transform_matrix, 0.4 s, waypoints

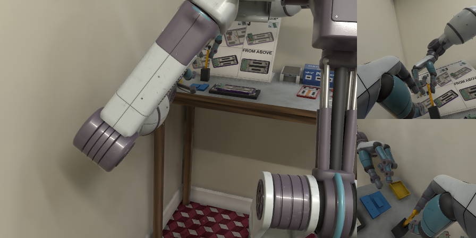R 749 324 936, -1 7 -100, -22 97 7, 8, tips 21 38 153, 24 78 155, 9 54 93. L 608 361 907, 88 -31 -36, -41 -10 -91, 12, tips 22 -35 154, 23 -82 155, 9 -54 92. Base. Camera -818 214 1254, 92 13 -37, 15 -99 3
right matrix: -0.975 -0.222 -0.006 0.749 -0.222 0.972 0.070 0.324 -0.010 0.069 -0.998 0.936; gripper: 0.008; thumb: 0.021 0.038 0.153; index: 0.024 0.078 0.155; middle: 0.009 0.054 0.093
left matrix: -0.244 -0.410 0.879 0.608 -0.945 -0.102 -0.310 0.361 0.217 -0.906 -0.362 0.907; gripper: 0.012; thumb: 0.022 -0.035 0.154; index: 0.023 -0.082 0.155; middle: 0.009 -0.054 0.092
base: 0.000 0.000 0.000

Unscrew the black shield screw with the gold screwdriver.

right matrix: -0.970 -0.229 0.087 0.740 -0.219 0.970 0.109 0.318 -0.109 0.086 -0.990 0.943; index: 0.023 0.078 0.154
left matrix: -0.244 -0.410 0.879 0.608 -0.945 -0.102 -0.310 0.361 0.216 -0.907 -0.363 0.907; gripper: 0.013; middle: 0.009 -0.054 0.093
